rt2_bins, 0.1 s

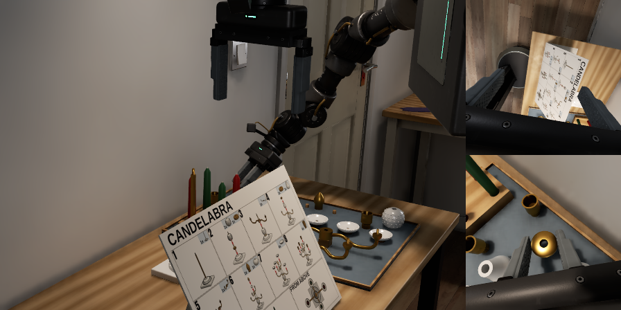R 476 -584 862, 62 34 -71, 48 -87 0, 37. L 419 295 1308, 0 0 -100, 87 -50 0, 110. Camera 399 1167 1507, 5 -95 -31, -100 -7 3

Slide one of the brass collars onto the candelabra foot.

0 128 128 128 128 128 128 195 128 128 128 128 128 128 0
